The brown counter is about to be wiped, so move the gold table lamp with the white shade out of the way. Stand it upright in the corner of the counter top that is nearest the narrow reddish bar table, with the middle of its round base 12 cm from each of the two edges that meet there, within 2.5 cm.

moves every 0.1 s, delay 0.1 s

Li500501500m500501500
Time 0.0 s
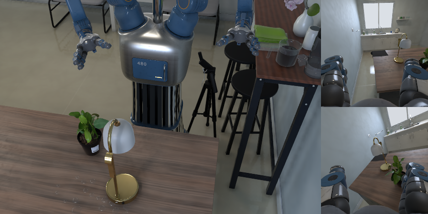C542 R432676525534507406415544472115t500428616i515570617m485570617e401598597 L578664524472507404404499528115t500572616i515429617m485429617e578586592

L498500498t500495500i500506500m500506500
L495499493t500488500i500512500m500512500
L490499486502500500500t500488500i500511500m500511500
L485499478503500501500t500489499i500511499m500511499
L478498472503499501500t500490499i500511499m500511499
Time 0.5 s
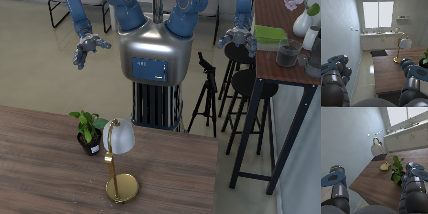C542 R433676525534507406415544472115t500428616i515570617m485570617e401598597 L575664519472509404404498528098t500561616i515441618m485441618e578586592

L472497466505499501500t500489500i500511500m500511500
L467496464506500502500t500488500i500511500m500511500
L465495464507499502500t500496500i500503500m500503500
L463494465508499502500t500488499i500510499m500510499
L462493466508499502500t500497500i500504500m500504500
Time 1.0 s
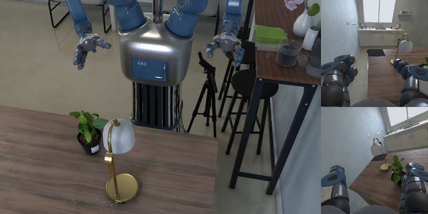C542 R432676525534507406415544472115t500428616i515570617m485570617e401598597 L558662500473518405404492526073t500549616i515453617m485453617e573584588

L461493467508499502500t500492500i500507500m500507500
L460493468509499502500t500501500i500500501m500500501
L460493470509499502500i500499500m500499500
L460493472509499502500
L464494477508500502500e480499486
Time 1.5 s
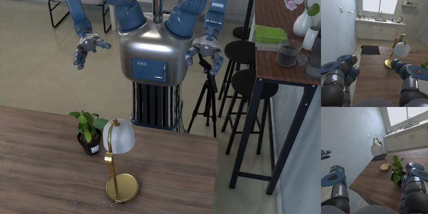C542 R432676525534507406415544472115t500428616i515570617m485570617e401598597 L536659482473532409404484523064t500544616i515457617m485457617e567584582

L473496484506500502500e473496489
L479496488504499501500e471495492
L481496489504499501500e473496494
L481496488504500501500e475498494
L472495482505500501500e469500491
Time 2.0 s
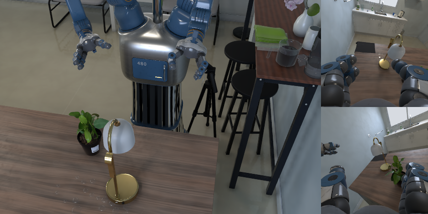C542 R432676525534507406415544472115t500428616i515570617m485570617e401598597 L522656474473540413404479520066t500545616i515457617m485457617e553582576

L462494477507499502500e463502487
L456493475508499502500e461505486
L454494475508499502500e464508485
L455495475508499502500e469512482
L456496475507499502500
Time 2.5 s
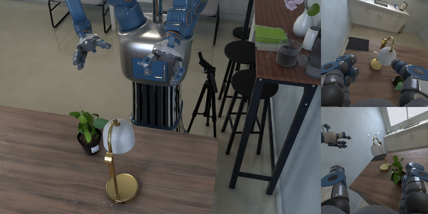C542 R432676525534507406415544472115t500428616i515570617m485570617e401598597 L500654461472551419405473516066t500545616i515456617m485456617e535584569

L458498474506499501500
L457501474505500501500e488524471
L461503474504500501500e492528469
L467505473502500501500e492531470
L475508477501500501500e491529475
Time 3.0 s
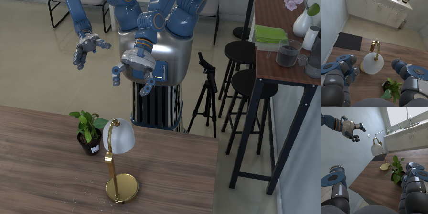C542 R432676525534507406415544472115t500428616i515570617m485570617e401598597 L477654446472559424405470511066t500545616i515456617m485456617e525596555

L483509480
R500499501 L489507486
L494506491
L498503496
hold
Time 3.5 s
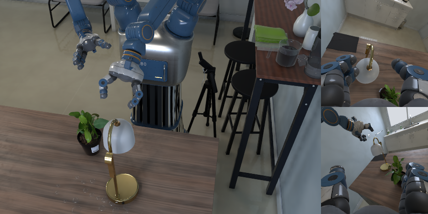C542 R432676525534507406415544472115t500428616i515570617m485570617e401598597 L469658437472559425406469511066t500545616i515456617m485456617e521609545

hold
hold
hold
hold
hold
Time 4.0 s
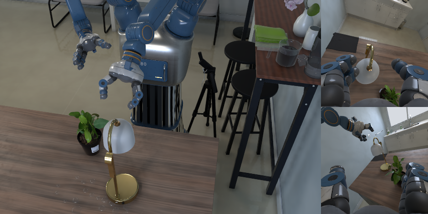C542 R432676525534507406415544472115t500428616i515570617m485570617e401598597 L469658437471559425406469511066t500545616i515456617m485456617e521609545

L500499501
hold
hold
hold
L500503498t500495500i500505500m500505500
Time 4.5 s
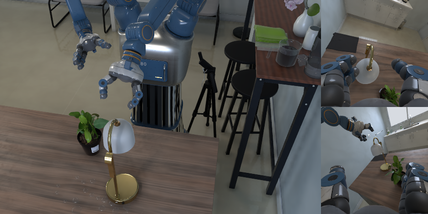C542 R432676525534507406415544472115t500428616i515570617m485570617e401598597 L469658437471559425406469511066t500545616i515456617m485456617e521609545

L498508495t500489500i500511500m500511500
L496515490t500488500i500512500m500512500
L493520485i500509500m500509500
L492522482t500494498i500505499m500505499
L492521481t500498500i500502500m500502500
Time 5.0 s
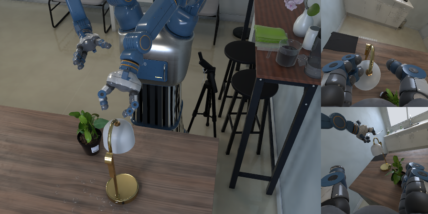C542 R432675525534507406415544472115t500428616i515570617m485570617e401598597 L467666432472559425406469511044t500534616i515467617m485467617e518616541

L493517484t500497499i500503499m500503499
L495513487t500489496i500509497m500509497
L497508490t500499500i500501500m500501500
L498505494t500493498i500506499m500506499
L499502497t500504503i500498502m500498502
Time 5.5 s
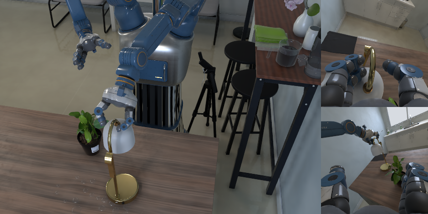C542 R432676525534507406415544472115t500428616i515570617m485570617e401598597 L464674424472559425406469511033t500527614i515472616m485472616e514634535

Lt500498500i500502500m500502500
Lt500504502i500498501m500498501
L500499501
hold
Lt500498501i500502501m500502501
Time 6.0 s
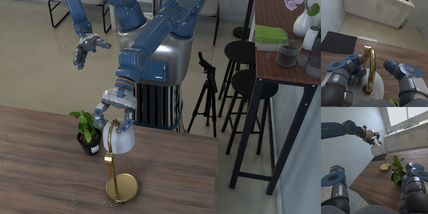C542 R432675525534507406415544472115t500428616i515570617m485570617e401598597 L464674424471559425406469511035t500529616i515472617m485472617e513637534

Lt500495500i500504500m500504500
hold
Lt500494500i500505500m500505500
Lt500495500i500505500m500505500
Lt500495500i500505500m500505500
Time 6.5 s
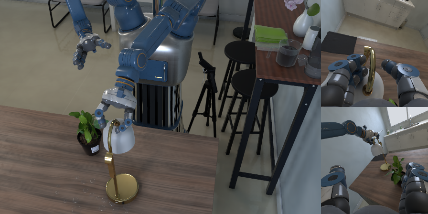C542 R432676525534507406415544472115t500428616i515570617m485570617e401598597 L464674424471559425406469511026t500524616i515476617m485476617e513636534

Lt500495500i500505500m500505500
Lt500495500i500505500m500505500
Lt500495500i500505500m500505500
Lt500495500i500505500m500505500
Lt500494500i500506500m500506500
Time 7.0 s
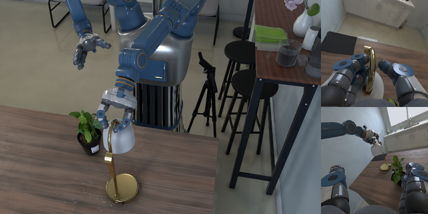C542 R432676525534507406415544472115t500428616i515570617m485570617e401598597 L464674424471559425406469511013t500518616i515482618m485482618e513636534

Lt500494500i500501500m500507502
Lt500494499i500500499m500507502
Lt500494499m500508500
Lt500496500
L499498501t500499499i500503499m500503498
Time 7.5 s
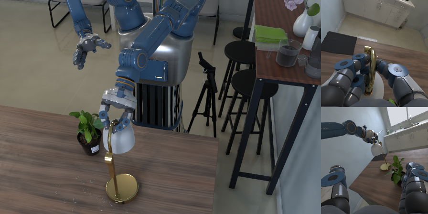C542 R432676525534507406415544472115t500428616i515570617m485570617e401598597 L464674424472559425406469511001t500510616i515483618m485489620e513636534

L500496501t500495496i500507497m500505496
L500494501t500491492i500511495m500509494
L500493501t500492494i500510495m500507496
L500489501t500492494i501510495
L501485502t500491493i501510494m500507496
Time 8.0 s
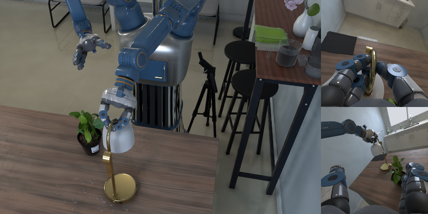C542 R432676524534507406415544472115t500428616i515570617m485570617e401598597 L464673423472560425406469511000t500507614i515486617m485494617e513636534

L501483503t500490492i501512493m500508495
L501481503
L501483503
L501488503
hold
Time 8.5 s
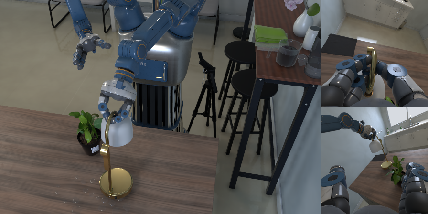C542 R432676525534507406415544472115t500428616i515570617m485570617e401598597 L464666424472559425406469511000t500507613i515486616m484495617e513633535

L500496501
L500497501
hold
hold
hold
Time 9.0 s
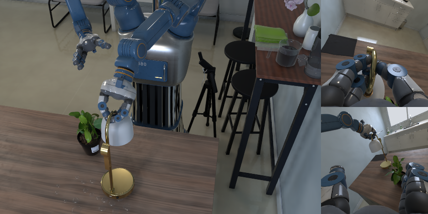C542 R432676524534507406415544472115t500428616i515570617m485570617e401598597 L464665424472559425406469511000t500507613i515486616m485495617e513633535

L501497502
L501496502
Li501512493m500506497
hold
hold
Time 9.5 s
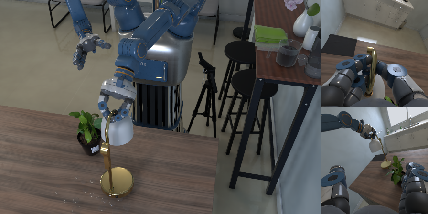C542 R432676525534507406415544472115t500428616i515570617m485570617e401598597 L464665424472559425406469511000t500507613i515487616m485495617e513633535

L501497503
L503496504
L506494505
L510494508500499500500
L514494511500498500500
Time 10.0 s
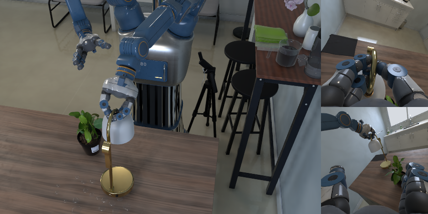C542 R432676524534507406415544472115t500428616i515570617m485570617e401598597 L466664425472559424406469511000t500507613i515487616m484495617e515630536

L518495513500498500500
L523496516500497500500
L527497519500496500500
L531497522500496500500
L533497524500496500500
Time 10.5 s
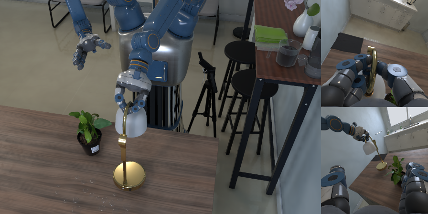C542 R432676524534507406415544472115t500428616i515570617m485570617e401598597 L478663433476559423405469506000t500507613i515487616m485495617e523613542

L536498525500495500500
L537498525501495500500
L536498525501495500500
L536498525500495500500
L536498525500496500500
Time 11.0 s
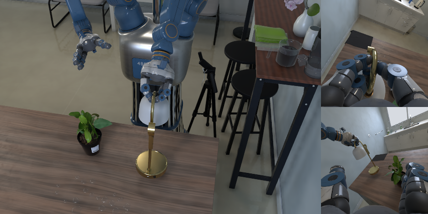C542 R432676525534507406415544472115t500428616i515570617m485570617e401598597 L498663446483559421405468497000t500507613i515487616m485495617e525597554

L536497525500495500500t500491493i501512492
L536498524500495499500
L535498524500495499500e500488517
L534499523500495500500e504489515
L531498521500496500500e504491513
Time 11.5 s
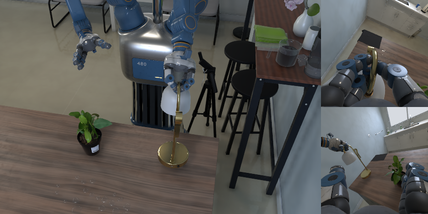C542 R432676525534507406415544472115t500428616i515570617m485570617e401598597 L517663459490559420406469489000t500507613i515488616m485495617e523588566

L526498518500497499500
L522498516500497500500
L518498513501497500500
L514499510
L510505507500499500500
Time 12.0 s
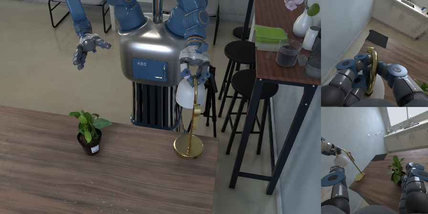C542 R432676525534507406415544472115t500428616i515570617m485570617e401598597 L530663467495559420406469483000t500507613i515488616m485495617e525584572

L507512505
L502514503
L501513502
L501510502
L500508502
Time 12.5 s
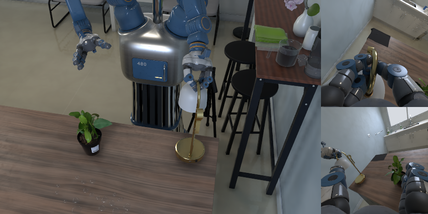C542 R432676525534507406415544472115t500428616i515570617m485570617e401598597 L533670468495559420407469483000t500507613i515488616m485495617e521587569

L499507502
L499506501
L496503500
L492502500
L490502500
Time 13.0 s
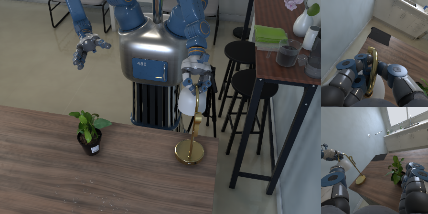C542 R432676525534507406415544472115t500428616i515570617m485570617e401598597 L531674468495559419407469483000t500507613i516489615m485495617e517589566

L491502499t500492494m501506496
L494501500
Lt500492495i499509494
L500500501
hold
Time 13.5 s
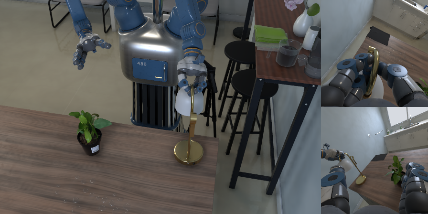C542 R432676525534507406415544472115t500428616i515570617m485570617e401598597 L528675467495559420407469483000t500506613i517490614m485496617e514590566

L500501500t500494496i499506496m500504497
Lt500498499i499502499m500502499
L500499502t500501500i500499500m500499499
Lt500502500i500498501m500497498
L500498503t500502499i500497500m500495499
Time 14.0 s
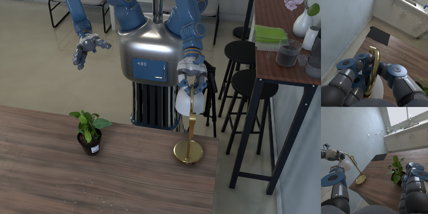C542 R432676525534507406415544472115t500428616i515570617m485570617e401598597 L528675468495559420407469483000t500507613i517490614m485494617e514590566

L500498503t500503500i500497500m501496498
L501497503t500509501i499493501m501492500
L501495506t500518502i499486502m500484501
L501491510t500523501i499481503m500476501
L501485516t500526501i499479502m499473500
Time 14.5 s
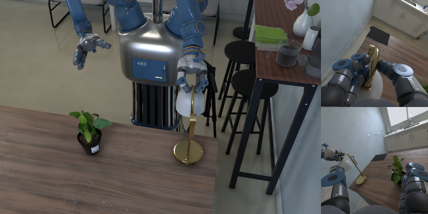C542 R432676525534507406415544472115t500428616i515570617m485570617e401598597 L528673470495559420407469483013t500518614i516481615m485484616e515589568

L501479522t500522501i499477502m499471498
L501473530t500519501i499477501m499476500
L502470536t500518501i500477500m500481501
L502472536t500519500i500478499m500484501
L502476531t500519500i500482500m500484501
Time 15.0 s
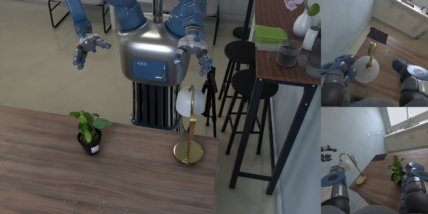C542 R432676525534507406415544472115t500428616i515570617m485570617e401598597 L529660485495559419407469483075t500548616i515451618m485450617e521579584

L502483522t500517500i500485500m500487501
L501490514m500490501
L500496506t500507499i500495499m500493500
hold
L500499500
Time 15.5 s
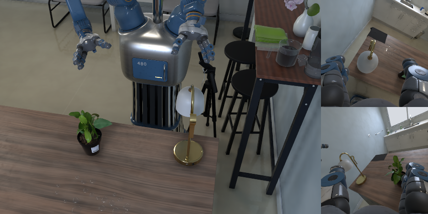C542 R432675525534507406415544472115t500428616i515570617m485570617e401598597 L530654494495559419407469483112t500568616i515433618m485433618e527575599

hold
hold
hold
hold
hold
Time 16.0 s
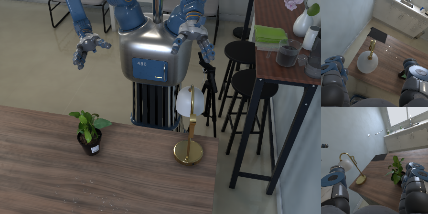C542 R432675525534507406415544472115t500428616i515570617m485570617e401598597 L530654494495559420407469483114t500569616i515432617m485432617e527575599

hold
hold
L500500501
hold
hold
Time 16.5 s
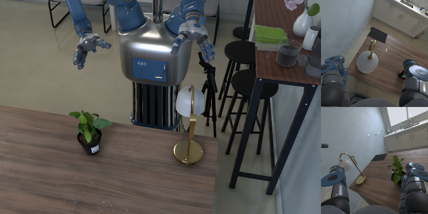C542 R432675525534507406415544472115t500428616i515570617m485570617e401598597 L530654494495559419407469483114t500569616i515432617m485432617e527575599

hold
hold
hold
hold
hold
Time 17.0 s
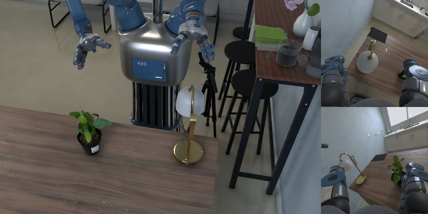C542 R432675525534507406415544472115t500428616i515570617m485570617e401598597 L530654494495559419407469483114t500569616i515432617m485432617e527575599

done
